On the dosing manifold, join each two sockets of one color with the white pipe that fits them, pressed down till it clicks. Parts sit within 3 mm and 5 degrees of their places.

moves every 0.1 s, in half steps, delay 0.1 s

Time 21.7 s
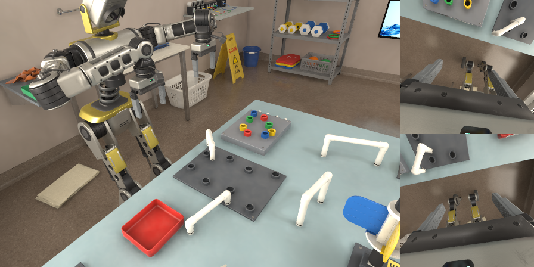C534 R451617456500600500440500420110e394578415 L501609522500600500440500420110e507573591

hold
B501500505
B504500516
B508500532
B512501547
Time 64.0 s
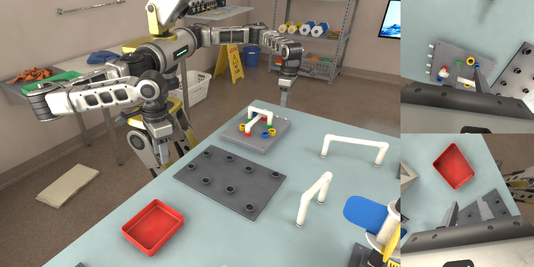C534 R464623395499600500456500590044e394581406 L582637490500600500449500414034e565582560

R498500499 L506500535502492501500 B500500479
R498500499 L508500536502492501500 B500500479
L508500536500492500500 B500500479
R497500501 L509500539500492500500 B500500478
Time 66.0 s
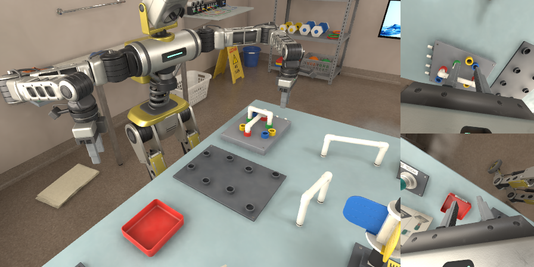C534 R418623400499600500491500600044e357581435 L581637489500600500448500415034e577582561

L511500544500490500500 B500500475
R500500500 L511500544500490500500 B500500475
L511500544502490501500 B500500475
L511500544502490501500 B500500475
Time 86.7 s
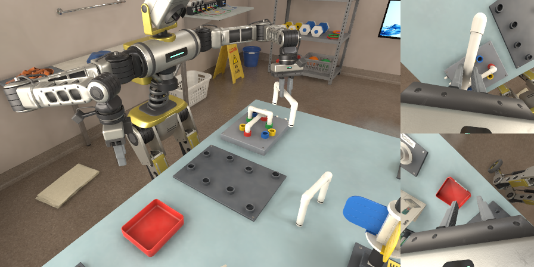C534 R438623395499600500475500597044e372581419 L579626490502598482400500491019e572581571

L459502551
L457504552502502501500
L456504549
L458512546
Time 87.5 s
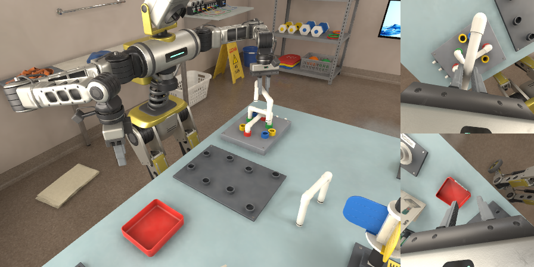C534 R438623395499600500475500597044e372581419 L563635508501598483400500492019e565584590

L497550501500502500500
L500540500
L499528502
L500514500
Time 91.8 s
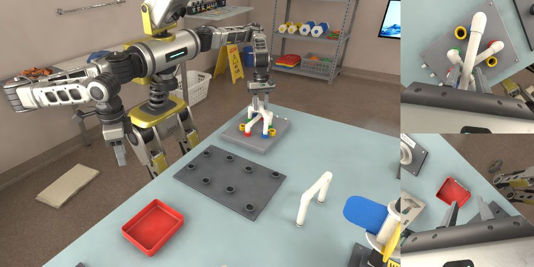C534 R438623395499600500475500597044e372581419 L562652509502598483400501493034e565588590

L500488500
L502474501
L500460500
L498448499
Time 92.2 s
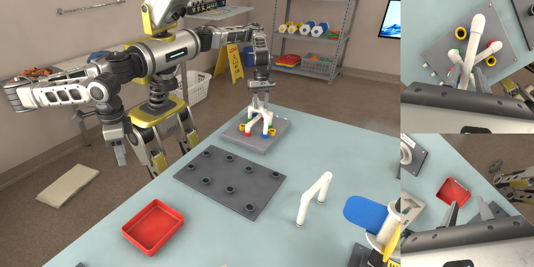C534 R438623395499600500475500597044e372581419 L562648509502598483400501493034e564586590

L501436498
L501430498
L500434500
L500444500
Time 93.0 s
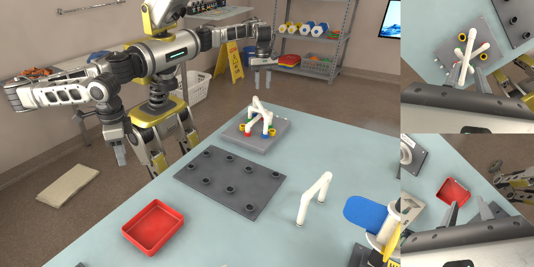C534 R438623395499600500475500597044e372581419 L562624509502598483400501493034e565582590

hold
hold
B500500503
B500500510
B500500521
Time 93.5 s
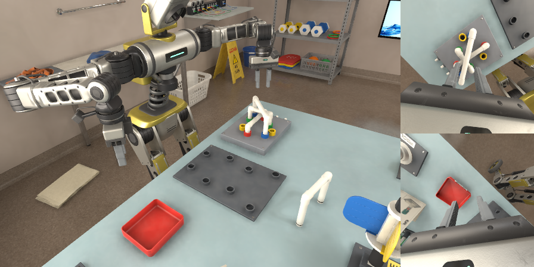C534 R439623395499600500474500597044e373581418 L562624510502598483400501492034e564582591

R502500501 B500500532
B500500542
B500500551
L499500502 B500500559
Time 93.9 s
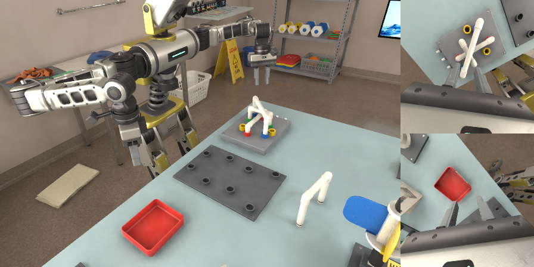C534 R453623394499600500464500593044e387581409 L563624522504598483402501481034e554582604

R503500499 B500500566
B500500571
B500500574
B500500576
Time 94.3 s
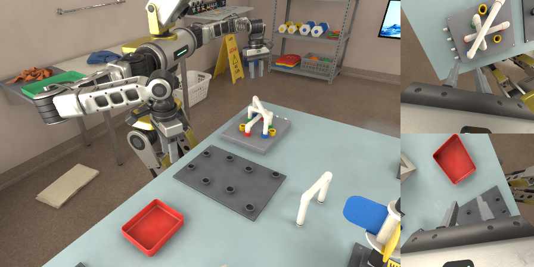C534 R480623397499600500445500584044e413581397 L560624545508598484408501461034e534582624

B500500577
B500500575
B500500572
B500500568
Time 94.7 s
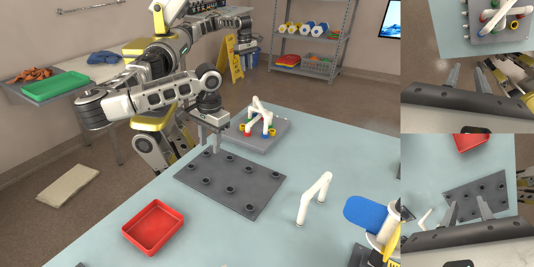C534 R508623407499600500427500569044e442581391 L552624569511598486419501441034e508582640

B500500562
B500500554
R498500499 B500500546
B500500537
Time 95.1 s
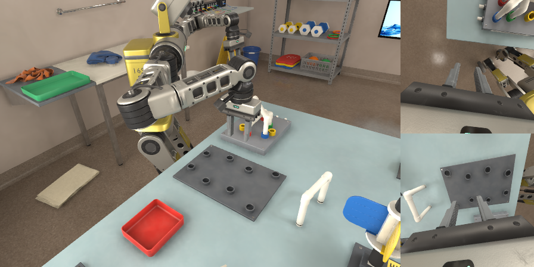C534 R528623418499600499416500554044e465581391 L541624586513598489432501427034e486582648

B500500527
B500500515
R498500499 L503500499
hold
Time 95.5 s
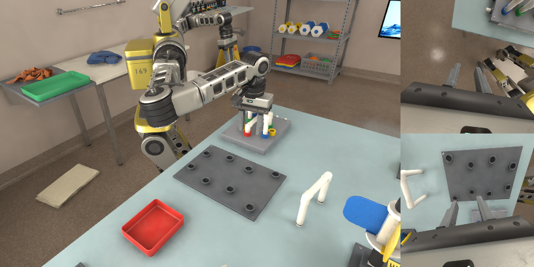C534 R534623424499600499412500548044e471581392 L536624592514598490437501422034e479582649

hold
hold
R509502491500502500500
R521506482500504500500
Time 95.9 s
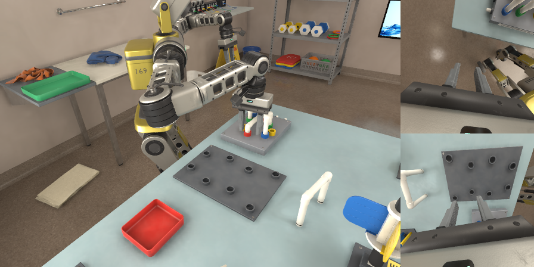C534 R534623423500600499413500548044e471581392 L537624592514598490437501423034e480582649

R532510474500506500500
R543512466500510500503
R552512457500512500500
R557512451500512500503
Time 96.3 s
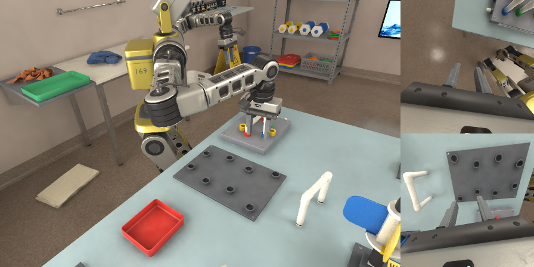C534 R542625417499600500416499554047e477581392 L537624592514598490437501423034e480582649

R559514452498512499500
R561514453499512497500
R563512454499512497500
R565512453498512499505
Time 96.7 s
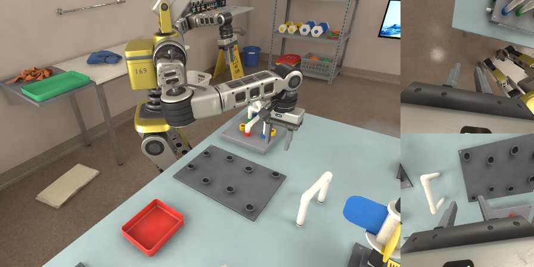C534 R556628406500600500421500561050e487582393 L537624592514598490437501423034e480582649

R565512450500512500500
R563514450500512500500
R560518450499512497500
R556522455499512497500
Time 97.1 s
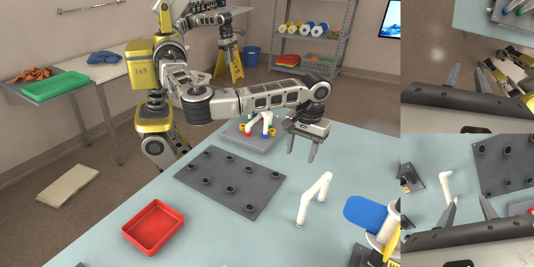C534 R570632395499600501427499568055e500584397 L537624592514598490437501423034e480582649

R546530461498510499500
R536538471498508499500
R524538481498508499500
R515528490498506499500
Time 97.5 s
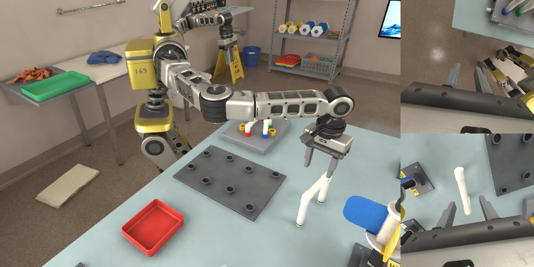C534 R579639388499600500433499574055e509586402 L537624592514598490437501423034e480582649

R506514497
hold
hold
R500506500
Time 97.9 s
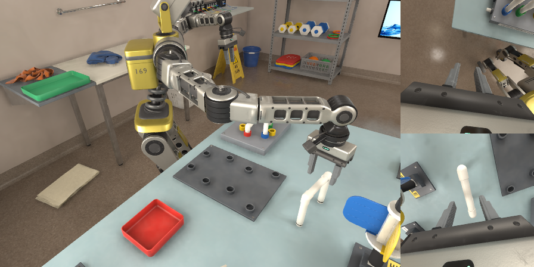C534 R580642387500600500434500575055e510587403 L537624592514598490437501423034e480582649

R499512502
R497516501
R496522503500500500490
R498526504
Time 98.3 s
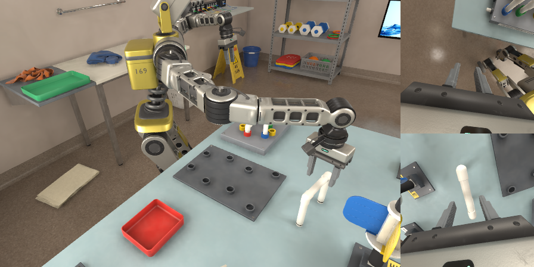C534 R580644387500600500434500575053e509588402 L537624592514598490437501423034e480582649

R501528503501500498493
R499528502
R498524499500500500496
R498518499
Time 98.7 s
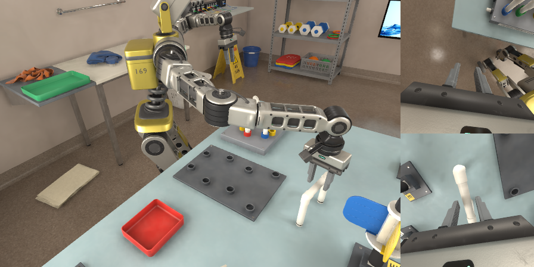C534 R579651387500600500434500575034e509590402 L537624592514598490437501423034e480582649

R500514500
hold
hold
R500500500
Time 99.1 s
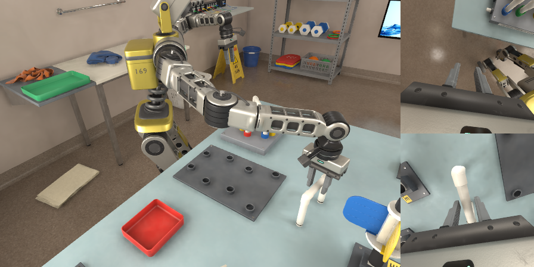C534 R579653387500600500434500575034e509590403 L537624592514598490437501423034e480582649

hold
R500500500500500500492
hold
hold
hold
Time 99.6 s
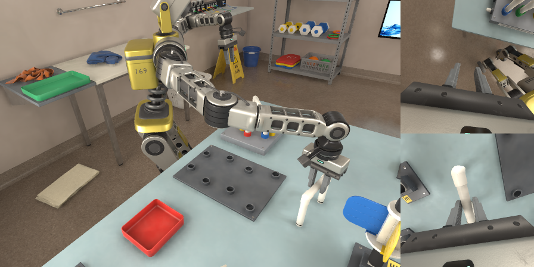C534 R579653387500600500434500575026e509590403 L537624592514598490437501423034e480582649

R500500500500500500474
hold
hold
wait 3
R500488500
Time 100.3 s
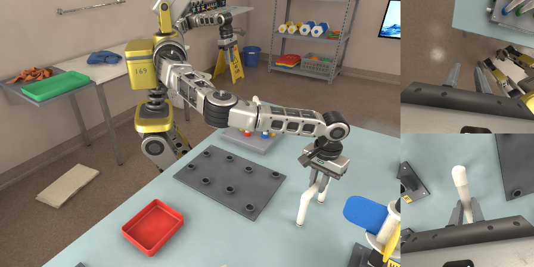C534 R579653387500600500434500575019e509590403 L537624592514598490437501423034e480582649

R498474504
R496458507
R493446512e487474491
R491442529e485476490
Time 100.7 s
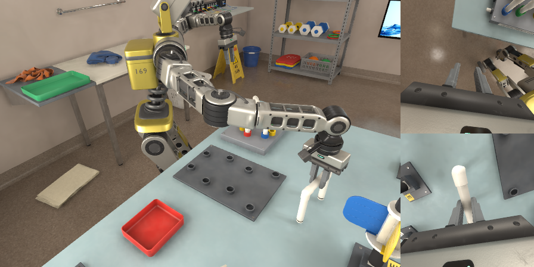C534 R579646389500600500434500575019e507587401 L537624592514598490437501423034e480582649

R489446546500504500500
R488458561500514500500
R488468570502524501500
R489474573502528501500
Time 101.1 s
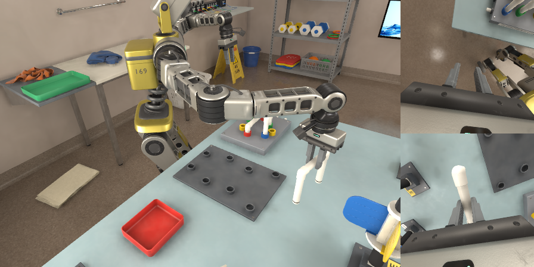C534 R576636400501600499440501580019e504585399 L537624592514598490437501423034e480582649

R489474573502528501500
R489474573500528500500
R489474573500528500500
R488474570502528501500
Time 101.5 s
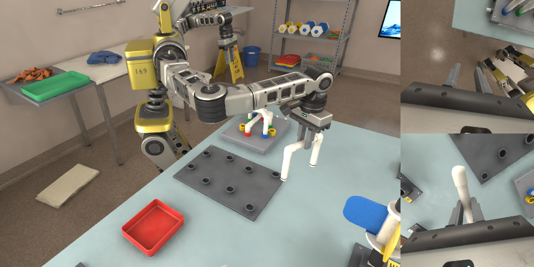C534 R574630416501600499458501591019e504584399 L537624592514598490437501423034e480582649

R486472569502528501500
R488472570502528501500
R489474573500528500500
R487474572500528500500
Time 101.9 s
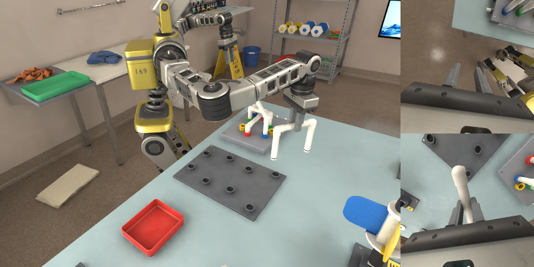C534 R571624432500600500479500598019e507583401 L537624592514598490437501423034e480582649

R489472571502528501500e525488518
R489472571502528501500e527486517
R486472574500528500500
R487474572500528500500
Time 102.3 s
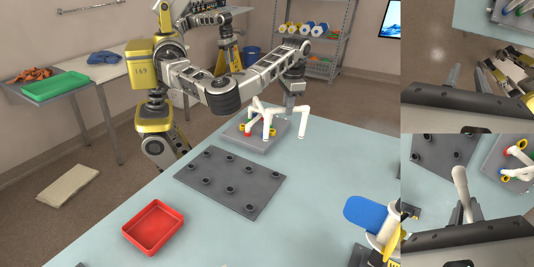C534 R568618448500600500500500600019e514581405 L537624592514598490437501423034e480581649

R485476571502528501500
R485480571502528501500
R484486573500528500500
R485494576500528500500
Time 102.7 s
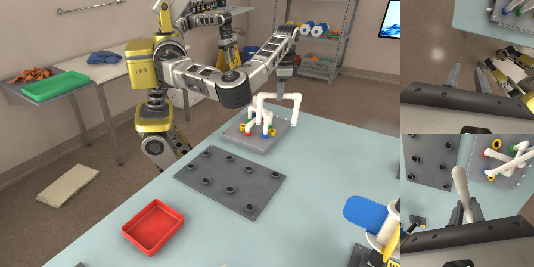C534 R565613464500600500522500598019e522579411 L537625592514598490437501423034e480581649

R487498577500528500500e535482537
R485500576502520501500e530470536
R481498574502512501500e531480539
R482502572e535492546
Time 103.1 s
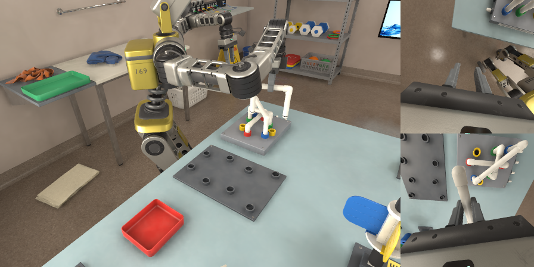C534 R561612481500600500538500592019e529575420 L537624592514598490437501423034e480582649

R486512569e531496544
R488532557500500500500
R492552541
R495566522
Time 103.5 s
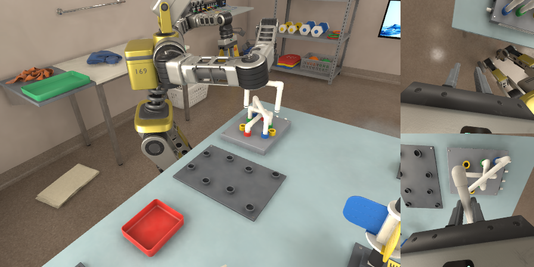C534 R558616493500600500540500592019e534575427 L537625592514598490437501423034e480582649

R498572508
R499568502
R500558500
R501546498
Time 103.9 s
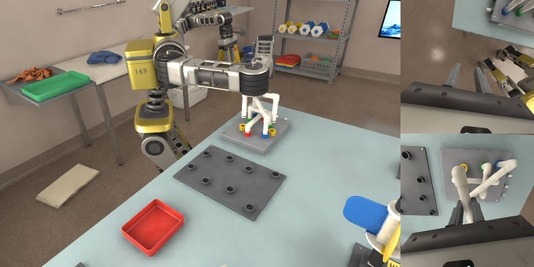C534 R558633497500600500540500592019e535583428 L537624592514598490437501423034e480582649

R499532497
R499516497
hold
hold
